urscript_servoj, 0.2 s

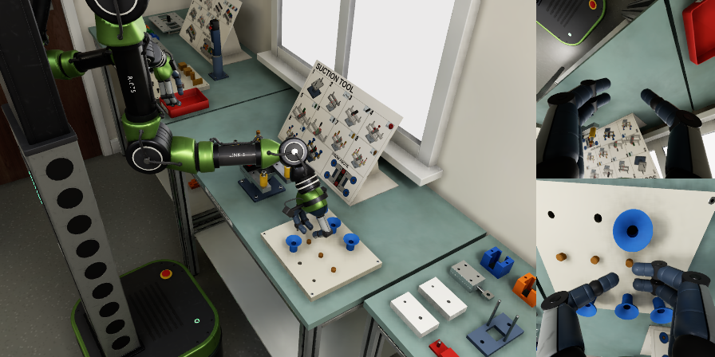R joints 30 -6 97 -38 -67 -117, 379 -476 53, 0 -7 -100, -9 99 -7, 16, tips 0 -17 129, 12 16 130, -12 16 130. L joints -36 -34 137 -46 -83 -97, 318 164 188, 26 -6 -96, 68 72 14, 42, tips 0 30 145, 12 -29 146, -12 -29 146. Torso joints 763. Base. Camera -213 -1152 970, 43 64 -63, 83 -56 -1
servoj([0.5246, -0.1126, 1.6865, -0.6684, -1.1690, -2.0433]) # right
rq_move(223) # right
set_thumb([0.000, -0.017, 0.129]) # right
set_index([0.012, 0.016, 0.130]) # right
set_middle([-0.012, 0.016, 0.130]) # right
servoj([-0.6220, -0.5975, 2.3944, -0.7973, -1.4479, -1.6882]) # left
rq_move(171) # left
set_thumb([0.000, 0.030, 0.145]) # left
set_index([0.012, -0.029, 0.146]) # left
set_middle([-0.012, -0.029, 0.146]) # left
set_torso([0.763])
set_base([0.000, 0.000, 0.0000])

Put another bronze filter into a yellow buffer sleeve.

servoj([0.5302, -0.1038, 1.6204, -0.6827, -1.1206, -2.0088]) # right
rq_move(170) # left
set_index([0.012, -0.028, 0.146]) # left
set_middle([-0.012, -0.028, 0.146]) # left
set_base([0.000, 0.000, -0.0002])
